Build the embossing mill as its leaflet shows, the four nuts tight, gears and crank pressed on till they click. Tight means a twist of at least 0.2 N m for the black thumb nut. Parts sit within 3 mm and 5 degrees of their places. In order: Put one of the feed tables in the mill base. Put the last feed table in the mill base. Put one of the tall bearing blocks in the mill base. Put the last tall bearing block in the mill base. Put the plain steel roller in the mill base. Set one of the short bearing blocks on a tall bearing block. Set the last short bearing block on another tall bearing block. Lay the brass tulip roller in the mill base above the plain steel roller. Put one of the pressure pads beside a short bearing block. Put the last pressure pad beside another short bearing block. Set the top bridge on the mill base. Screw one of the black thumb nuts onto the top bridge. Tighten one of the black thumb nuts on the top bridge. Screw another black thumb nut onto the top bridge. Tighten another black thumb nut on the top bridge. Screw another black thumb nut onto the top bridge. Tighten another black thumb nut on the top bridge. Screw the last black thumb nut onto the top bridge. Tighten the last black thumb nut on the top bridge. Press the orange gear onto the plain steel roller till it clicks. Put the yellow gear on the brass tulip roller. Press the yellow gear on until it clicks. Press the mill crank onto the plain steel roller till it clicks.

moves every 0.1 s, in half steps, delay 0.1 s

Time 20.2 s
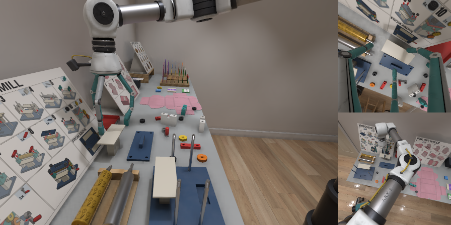C522 R457558372501600499503501600101t500424699i541523699m459523699e530465421

hold
hold
hold
hold
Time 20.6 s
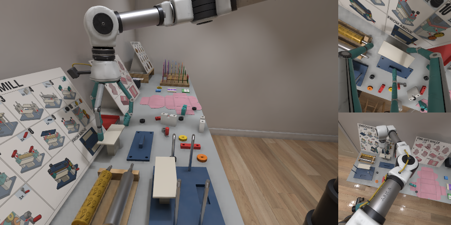C522 R457562373500600500503500600101t500424699i541523699m459523699e530467420

R504518500
R505540503
R505562503
R506570501
R505564498
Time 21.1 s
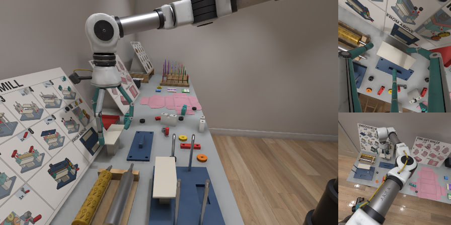C522 R457567374500600500503500600101t500424699i541523699m459523699e530469419

R505550498
R503530499
hold
hold
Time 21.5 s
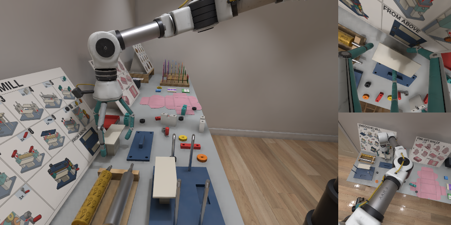C522 R457576374501600500503500600101t500424699i541523699m459523699e530473417

hold
hold
Ri490494500m510495500
Ri483491501m517491501
Ri484491501m516491501
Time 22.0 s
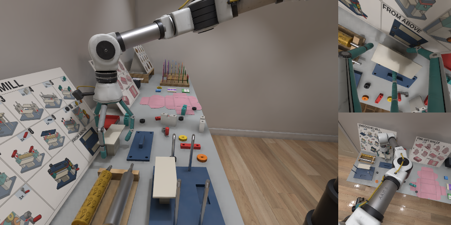C522 R457577374500600500503500600098t500424699i539522700m461522699e530474416

Ri484491500m516491500
Ri487492499m513492499
hold
Ri494497499
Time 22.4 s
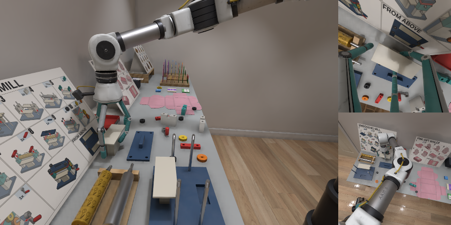C522 R457577374500600500503500600066t500424699i518510700m482510700e530474416

Ri492497499m507497499
Ri489496498m510497498
Ri486496497m513496497
Ri484496496m516497496
Ri482497494m519497495
Ri480498493m521498494
hold
R503494499
R503470499
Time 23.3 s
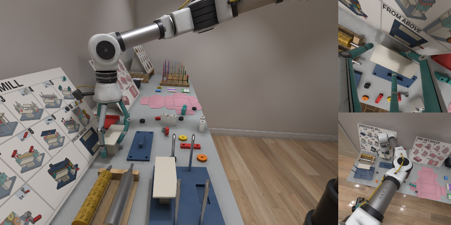C522 R457577374500600500503500600061t500424699i515507700m484507700e530474416

R503438499
R503398499
R505370498
R506352497
